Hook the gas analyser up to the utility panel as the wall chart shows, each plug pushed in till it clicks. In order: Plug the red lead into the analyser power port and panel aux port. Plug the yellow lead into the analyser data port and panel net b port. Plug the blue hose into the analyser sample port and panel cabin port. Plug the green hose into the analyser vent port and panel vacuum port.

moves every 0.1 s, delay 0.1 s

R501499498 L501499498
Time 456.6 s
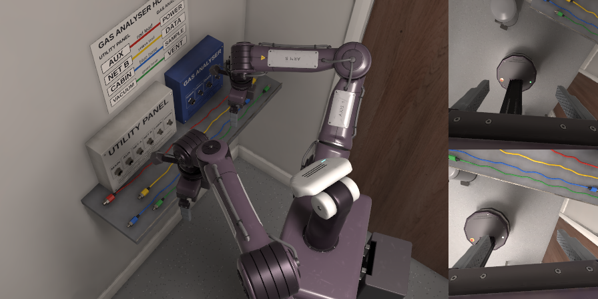C555 R520815502500600500531500595110e590733475 L488783404500600500532500595110e524709323

R501497499 L501497498
R501492499e498493501 L501492498e499493503
R501485498e498485501 L501486498e498485503
R501479498e498480501 L501480498e499481503
R501474498e498478499 L501475498e501480503
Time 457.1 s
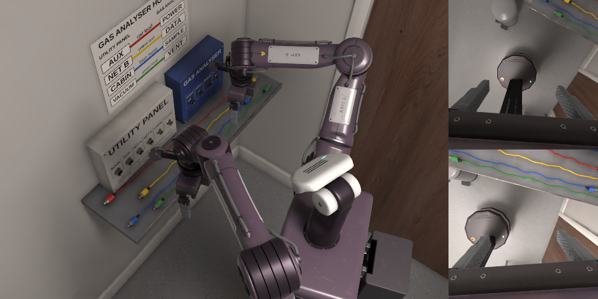C555 R520809502500600500531500595110e590727475 L488777404500600500532500595110e524703323

R501474498e498478499 L501475499e500480503
R501476499e498479500 L501477499e499480503
R501479499e497480501 L501479499e499480503
R501480499e498480501 L500480498e499480502
R501479498e498480500 L501479498e499480502
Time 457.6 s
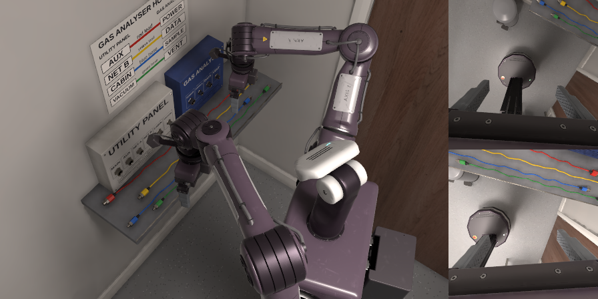C555 R520797503500600500532500595110e590718474 L488765404500600500532500595110e524694324

R501480498e498480501 L501480498e499481502
R501480498e498480501 L501480498e499481503
R501479498e498480501 L501479498e499481503
R501479498e497480501 L501479499e499481503
R501483499e498482502 L501484498e497481503
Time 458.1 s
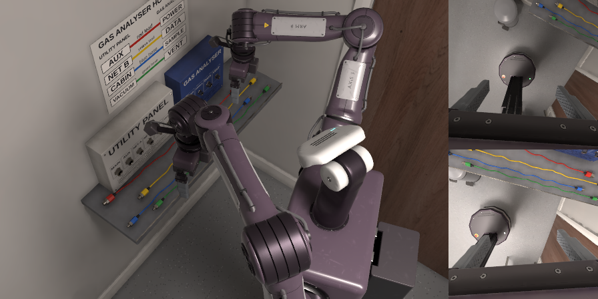C555 R520786502500600500531500595110e590706474 L488753404500600500532500595110e524683323

R501490499e498486503 L501491498e496485502
R501496498
L501499498
hold
hold
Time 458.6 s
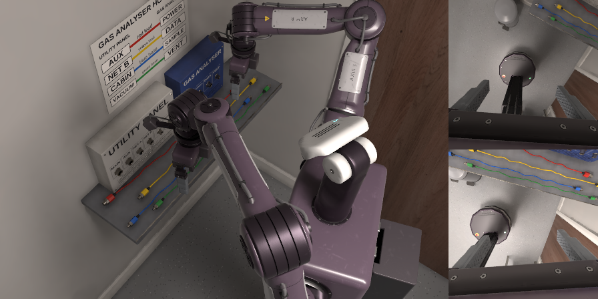C555 R520783503500600500531500595110e590701475 L488750404500600500532500595110e524677324

hold
R501499498
R500501498
R498504498500499501500
R496509498499497502500
R494514498498496503500
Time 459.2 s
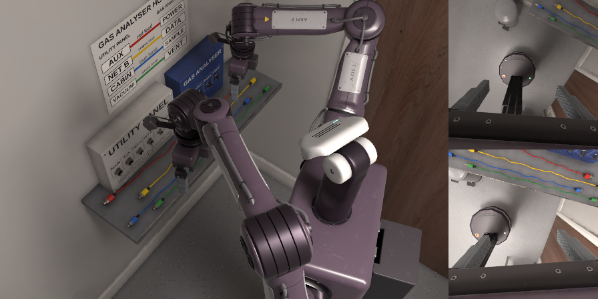C555 R519784502499600500530501595110e589701475 L488750404500600500532500595110e524677323

R492518497498495504500
R490522495498495504500e498518514
R488525493498494505500
R485528492497494507500
R483531491497494508500e500528516
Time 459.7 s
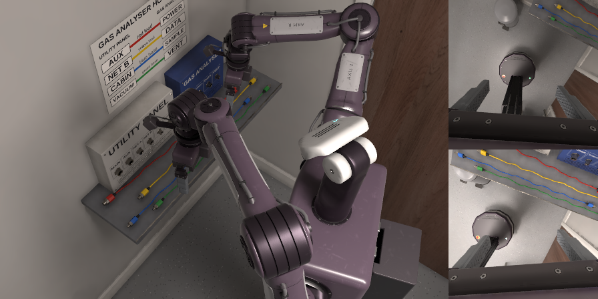C555 R512799500490599494519508598110e590712483 L488750404500600500532500595110e524677323

R481532490497495509500
R478533489498496511500e501535516
R477533489499497512500e502539515
R476532490500499512500e502541513
R474530492501501512500e502544510
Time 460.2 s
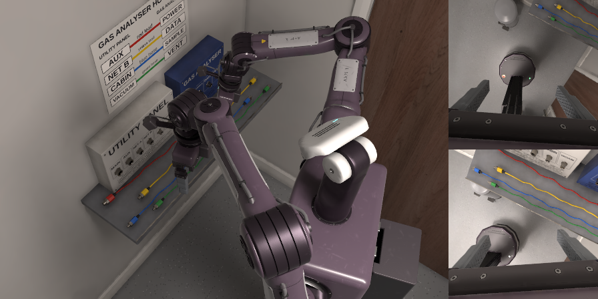C555 R500816496473596490510513599110e591727490 L488750404500600500532500595110e524676323

R474528495501504513500e503547507
R475528497502506512500
R475526499504508512500
R479528500504511510500e502547497
R481526500503513509500e501552493
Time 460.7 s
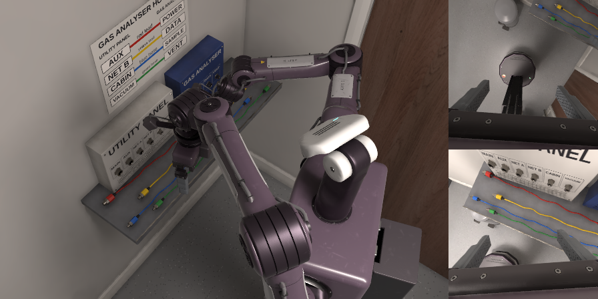C555 R486832496452588498517512598110e592753493 L488750404500600500532500595110e523676323

R485527499503514507500e501554488
R488527499503515506500e500552484
R492529496502516504500e499550481
R496529494501516502500e498548477
R500529492501517500500e497546473
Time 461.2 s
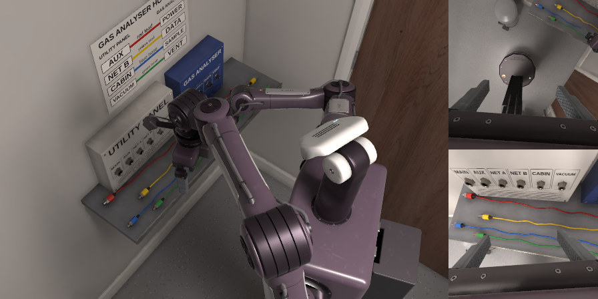C555 R478849495445582517543511590110e592781486 L488750404500600500532500595110e524677323

R503529490501518498500e496543471
R505526488500518497500e494540469
R506523490500520496500e493536468
R508519494500522495500e490532467
R508514497500524495500e487527469
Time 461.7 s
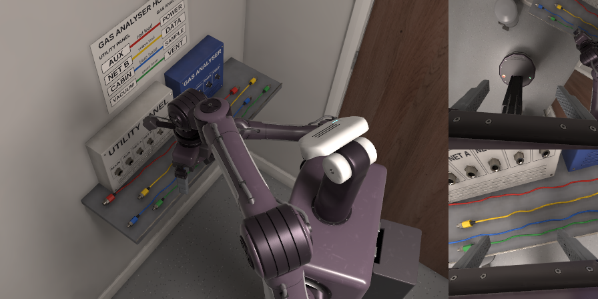C555 R480864491459585535573507568110e590804469 L488750404500600500532500595110e524677323

R509509499499526495500e485523473
R512506499499526494500e483518476
R513503498498525493500
R514502494497524493500
R513500491496522494500
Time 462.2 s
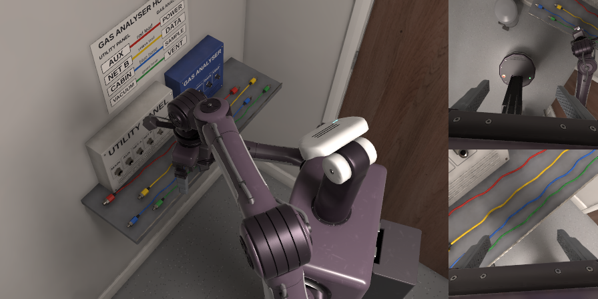C555 R486869490490589544597499525110e582816454 L488750404500600500532500595110e524677324

R512500488495519494500
R511499486495517494500e486506488
R509499486495514495500
R507499486495511496500
R506499488496509497500e491501496
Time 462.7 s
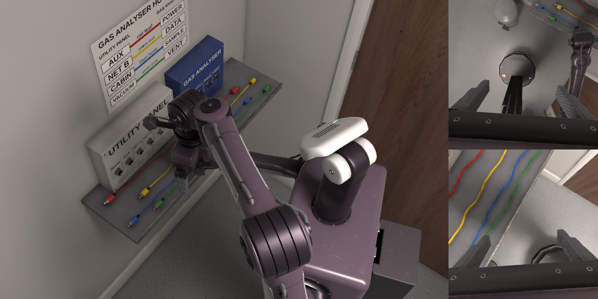C555 R491869483512593534599489493110e574820447 L488750404500600500532500595110e524677324

R504499491497506498500
R503498495499503498500
hold
R501499499500500500500
hold
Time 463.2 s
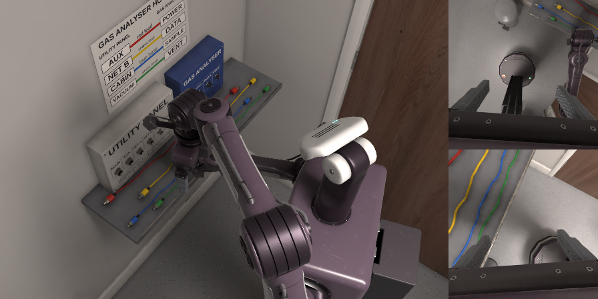C555 R493869480518594529598486486110e571821446 L488750404500600500532500595110e524677324

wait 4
R501498498
hold
hold
hold
R501499499
L501500499
L502501500501499499500
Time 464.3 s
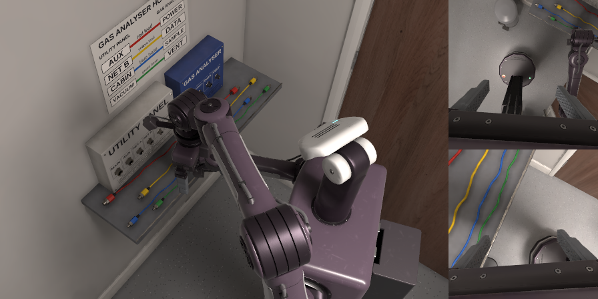C555 R493869479518594529598486486110e572821445 L488750404500600500532500595110e524677324

L503502502
L504502502501498498500
L505503504502498497500
L505503505503497496500
L506504506503496496500
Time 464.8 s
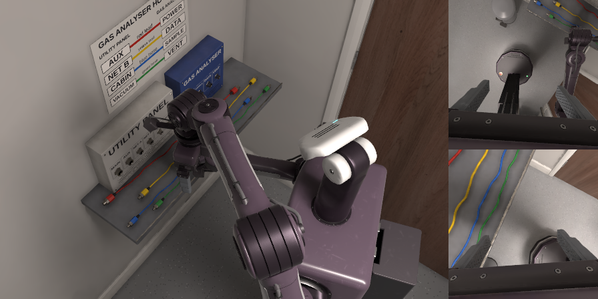C555 R493869480518594529598486486110e572821445 L489751406504600502529497596110e521677324

L507505507503496495500
L508505509503496494500
L509504510503495493500
L510504510504494492500
L510505511504493491500
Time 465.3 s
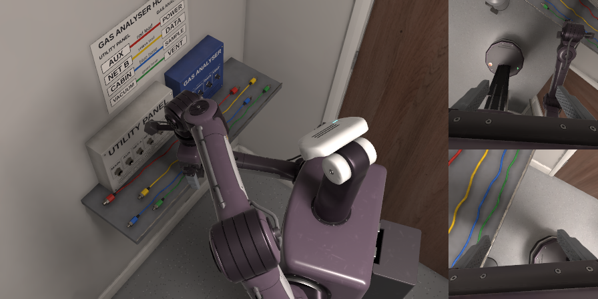C555 R493869480518594529598486486110e572821446 L493754412516598508519489598110e509681323

L510504511504492490500
L510502512504491490500
L510501513504490489500
L510500513504489487500
L509499513504488486500
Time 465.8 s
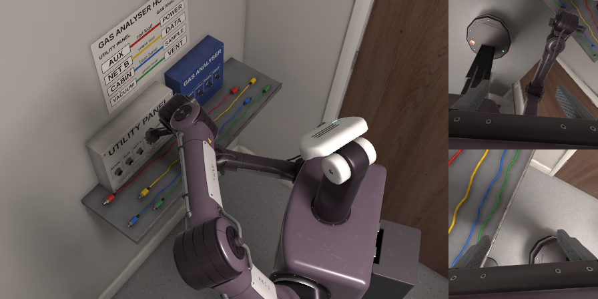C555 R493869479518594529598486486110e572821445 L498756418531593517501481598110e498687323

L507498513503488485500
L505496512503487484500
L504495512503485483500
L501493512502484482500
L498492511501484480500
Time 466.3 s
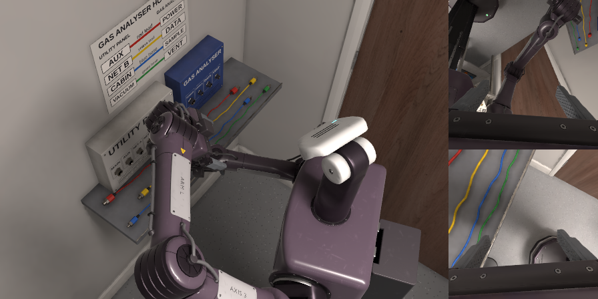C555 R493869480518594529598486486110e572821445 L502755427553578534467482593110e479702320

L494492511500483479500
L490492510500482478500
L486492508499482476500
L480494505498482475500
L475496504497481474500
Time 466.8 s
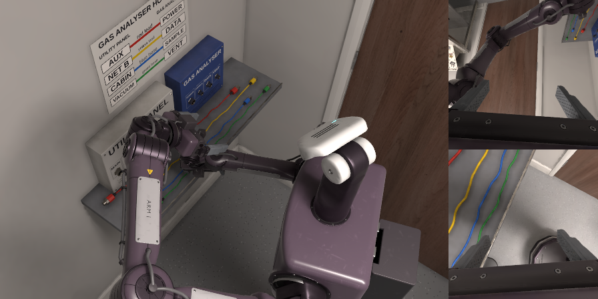C555 R493869480518594529598486486110e572821445 L497751433566556551437504578110e469718317

L471498502496481472500
L466501499495480471500
L462505496494480470500
L459510493494481469500
L455516489493481468500e501548485
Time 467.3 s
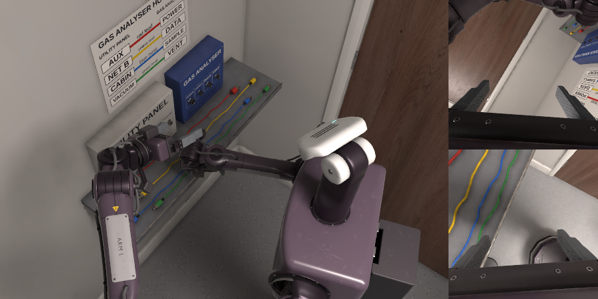C555 R493869480518594529598486486110e572821445 L476752435563524574429555544110e463747307

L451522485492480467500
L450529481492480466500
L450535476493481465500
L451542471492481465500
L453548466492481465500e519538479
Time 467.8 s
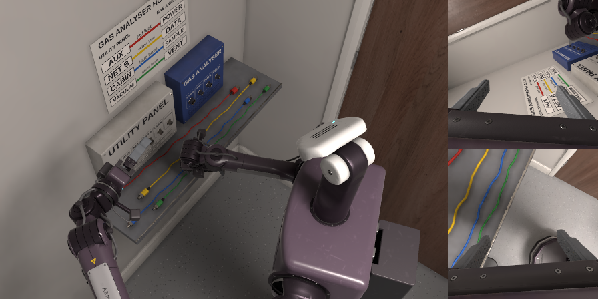C555 R493869479518594529598486486110e572821445 L448768426540503592470595509110e468771295

L455554461492480464500
L459559456492480464500
L464562451493481464500
L470565449493481463500e527526481
L478565453492479460500
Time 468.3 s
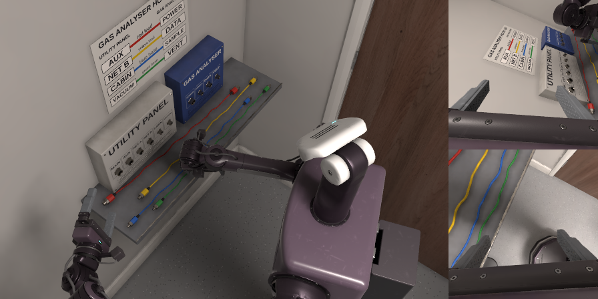C555 R493869479518594529598486486110e572821445 L425797405508504600532594494110e478785283

L487558464491479456500e525521490
L495547478492480456500
L501537488494480458500e517519502
L504532490495479459500
L506529488495478461500e516518505
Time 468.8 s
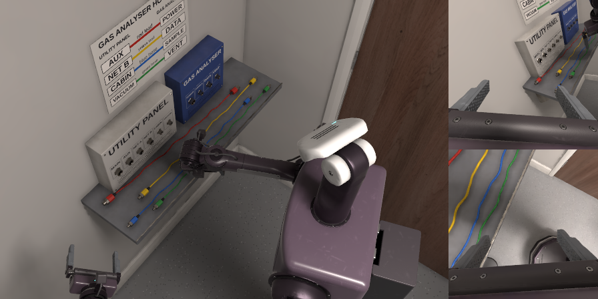C555 R493869479518594529598486486110e572821445 L417829387479530593594533511110e494799277

L506527485496477464500
L505527481496475466500e516517507
L501525477496472468500e517518510
L497521477497469473500e516517512
L490514479497469481500e514516516
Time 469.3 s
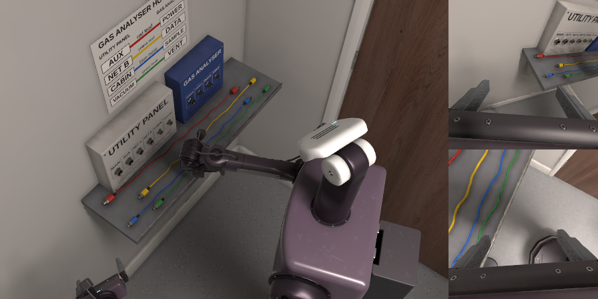C555 R493869479518594529598486486110e572821445 L419843378467554577583478551110e502807279

L484508481497470486500e511516520
L482504481498472489500e508514522
L483503480498473491500e507513523
L485504477497472492500e506512523
L487505471496472491500e505510522
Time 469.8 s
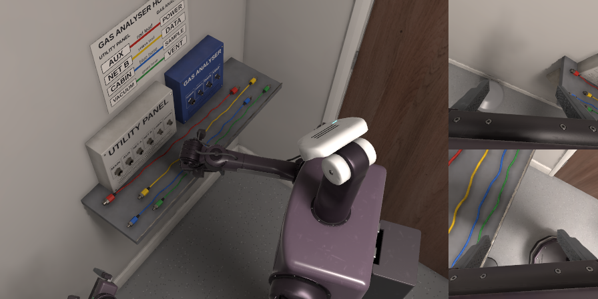C555 R493869479518594529598486486110e572821445 L409849365446571546528463589110e510816291

L489507465496473491500e503508521
L492510460495474490500e502506519
L497512457495474488500e500504516
L502514456495475487500e499502514
L508515458495476487500
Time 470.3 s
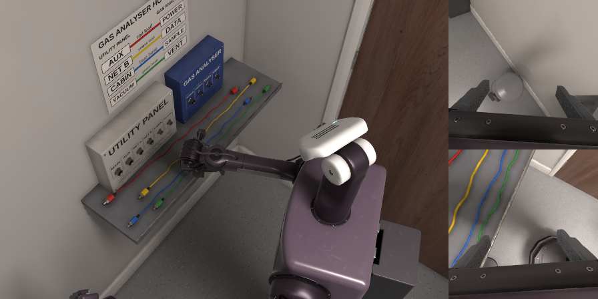C555 R493869479518594529598486486110e572821445 L404854347447583514478470593110e512819299

L513515462496478486500e498501511
L517514466497480485500
L522514473498482484500
L524512479499483485500
L525512483501485485500
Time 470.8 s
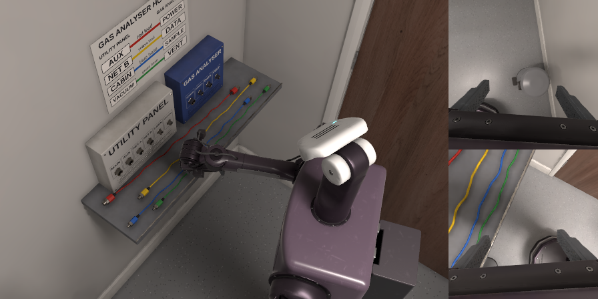C555 R493869479518594529598486486110e572821445 L411863327472595490436489576110e513820306

L526510488502487486500
L525508492501488486500
L524507495502489487500e497500504
L521505497502491489500
L520504499502492490500
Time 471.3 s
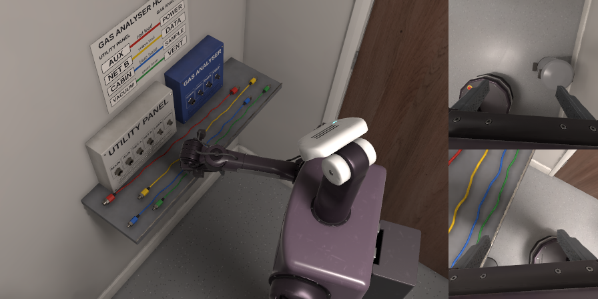C555 R493869479518594529598486486110e572821445 L426869320504599490418509556110e513821310

L517502500502493492500
L514501501502495493500
L511501501502496494500
L508501501502497496500
L506500500501498498500
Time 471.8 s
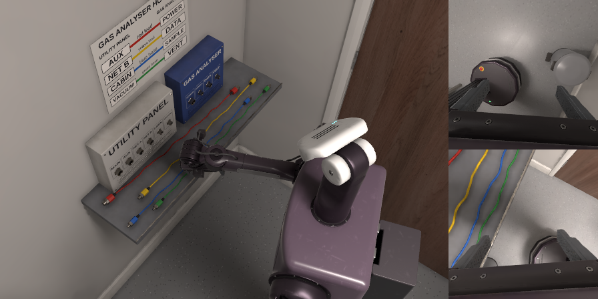C555 R493869479518594529598486486110e572821445 L433870320518598494414519548110e513821312

L503499500500499499500
hold
hold
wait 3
L502499499
hold
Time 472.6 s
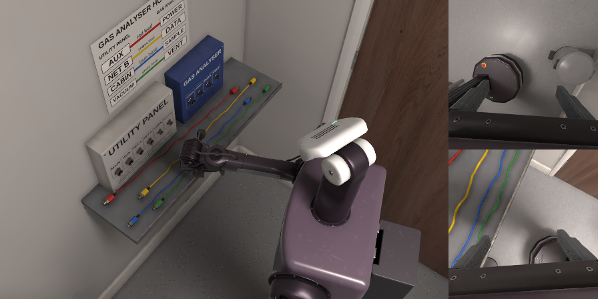C555 R493869479518594529598486486110e572821445 L434870320521598495414521546110e513821313

hold
hold
B502497498
B507489493
B513478485
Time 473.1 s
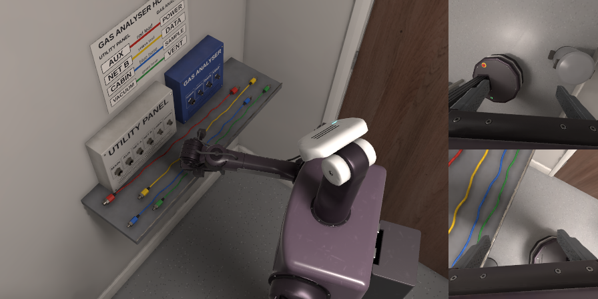C555 R493868481518594529598486485110e572821448 L434870322521598495414520547110e512821315

B520467478
B525458472
B528452468
B530449465
B530449465
